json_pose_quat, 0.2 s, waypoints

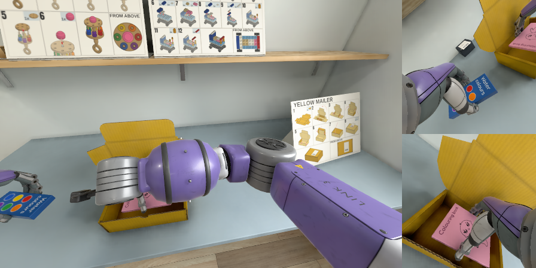R 453 139 82, -1 1 -100, 100 5 -1, 96, tips 15 -10 124, 21 104 125, 4 105 125, -12 104 122. L 415 434 133, 0 -1 -100, -98 20 0, 50, tips 15 -14 124, 21 -79 125, 4 -80 125, -12 -80 122. Base. Head -6 36. Camera 193 -9 477, 81 -8 -58, -10 -99 0
{"right": {"position": [0.453, 0.139, 0.082], "rotation": [0.006, -0.688, -0.726, -0.001], "gripper": 0.096, "thumb": [0.015, -0.010, 0.124], "index": [0.021, 0.104, 0.125], "middle": [0.004, 0.105, 0.125], "ring": [-0.012, 0.104, 0.122]}, "left": {"position": [0.415, 0.434, 0.133], "rotation": [0.002, 0.634, -0.773, 0.002], "gripper": 0.050, "thumb": [0.015, -0.014, 0.124], "index": [0.021, -0.079, 0.125], "middle": [0.004, -0.080, 0.125], "ring": [-0.012, -0.080, 0.122]}, "base": [0.000, 0.000, 0.000], "head": [-0.100, 0.621]}

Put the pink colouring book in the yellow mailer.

{"right": {"position": [0.455, 0.141, 0.053], "rotation": [0.007, -0.687, -0.726, -0.004], "gripper": 0.085, "thumb": [0.014, 0.022, 0.128], "index": [0.021, 0.085, 0.129], "middle": [0.005, 0.097, 0.125], "ring": [-0.012, 0.100, 0.123]}, "left": {"gripper": 0.035, "thumb": [0.017, -0.032, 0.121], "index": [0.021, -0.067, 0.123], "middle": [0.004, -0.075, 0.124], "ring": [-0.012, -0.079, 0.121]}, "head": [-0.098, 0.620]}
